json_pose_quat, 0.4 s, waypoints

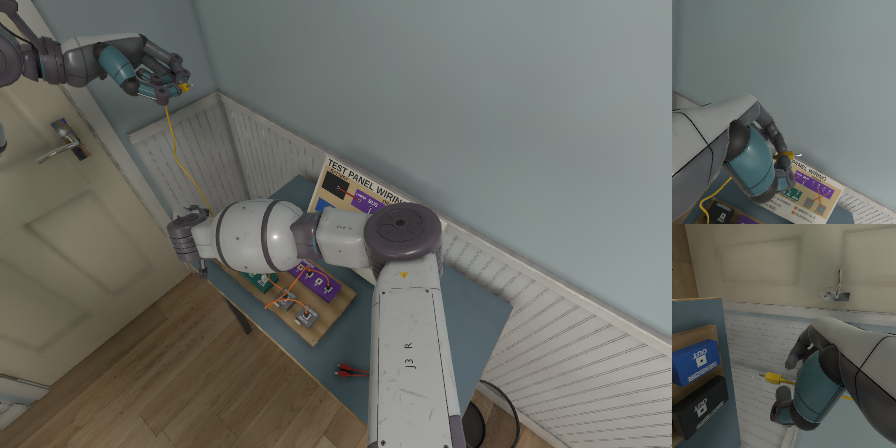R 722 303 204, 79 -16 -60, 13 99 -10, 16, tips 24 32 134, 25 84 135, 8 54 93. L 705 235 603, 3 -85 -53, -100 -4 0, 0, tips 26 -43 134, 28 -67 136, 9 -56 79. Base. Camera 233 -125 910, 60 9 -80, 18 -98 3
{"right": {"position": [0.722, 0.303, 0.204], "rotation": [0.443, 0.038, 0.893, -0.073], "gripper": 0.016, "thumb": [0.024, 0.032, 0.134], "index": [0.025, 0.084, 0.135], "middle": [0.008, 0.054, 0.093]}, "left": {"position": [0.705, 0.235, 0.603], "rotation": [0.337, 0.631, -0.606, 0.348], "gripper": 0.000, "thumb": [0.026, -0.043, 0.134], "index": [0.028, -0.067, 0.136], "middle": [0.009, -0.056, 0.079]}, "base": [0.000, 0.000, 0.000]}

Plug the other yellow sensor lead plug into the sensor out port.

{"right": {"position": [0.721, 0.303, 0.203], "rotation": [0.444, 0.038, 0.892, -0.073]}, "left": {"position": [0.705, 0.234, 0.603], "rotation": [0.338, 0.629, -0.608, 0.348], "thumb": [0.027, -0.053, 0.130], "index": [0.029, -0.058, 0.131], "middle": [0.009, -0.056, 0.078]}}
